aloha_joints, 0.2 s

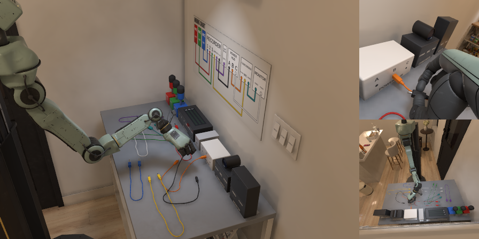R joints -30 23 86 -40 -84 83, 700 208 867, 32 12 -94, 61 -79 11, 0, tips 22 42 128, 27 67 131, 8 55 76, -13 52 68. Torso joints 630. Base. Camera 612 -1149 1894, 3 85 -52, 100 -4 -1
[-0.525, 0.405, 1.503, -0.697, -1.469, 1.447, 0.00, 0.022, 0.042, 0.128, 0.027, 0.067, 0.131, 0.008, 0.055, 0.076, -0.013, 0.052, 0.068, 0.630, 0.000, 0.000, 0.000]

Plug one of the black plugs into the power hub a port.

[-0.577, 0.482, 1.367, -0.772, -1.527, 1.606, 0.00, 0.024, 0.052, 0.124, 0.027, 0.057, 0.125, 0.008, 0.054, 0.076, -0.013, 0.052, 0.068, 0.630, 0.000, 0.000, 0.000]
